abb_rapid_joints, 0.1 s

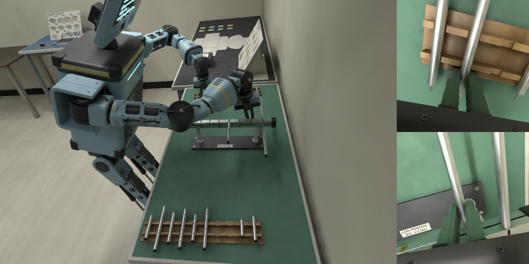R joints 88 -5 -61 51 49 -93 137, 612 11 113, 17 1 -99, 99 0 17, 10. L joints 96 73 -104 120 79 -73 -36, 349 362 26, -7 -1 -100, 99 10 -7, 10. Torso joints 479. Base. Camera 581 -952 808, -17 77 -61, 98 13 -12
T_ROB_R: MoveAbsJ [88.0,-4.7,-60.8,50.6,49.0,-93.2,136.6], vmax, fine, tool0;
T_ROB_R: g_MoveTo 10.5;
T_ROB_L: MoveAbsJ [96.2,73.5,-104.1,119.7,78.5,-73.2,-36.0], vmax, fine, tool0;
T_ROB_L: g_MoveTo 10.3;
Set_torso [479.1];
Set_base [0.0,0.0,0.0];

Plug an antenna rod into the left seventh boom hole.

T_ROB_R: MoveAbsJ [88.0,-5.0,-60.7,50.1,49.1,-92.9,136.5], vmax, fine, tool0;
T_ROB_R: g_MoveTo 0.5;
T_ROB_L: MoveAbsJ [96.2,73.5,-104.1,119.6,78.6,-73.2,-36.1], vmax, fine, tool0;
T_ROB_L: g_MoveTo 0.5;
